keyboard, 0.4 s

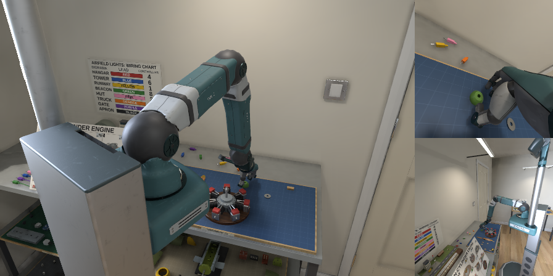R 158 764 1046, -9 99 8, 65 0 76, 26, tips 16 19 106, 16 75 108, 6 44 74. Base. Camera 794, 0 47 89, 100 1 0

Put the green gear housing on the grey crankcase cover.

> a4 f21 w4 q1
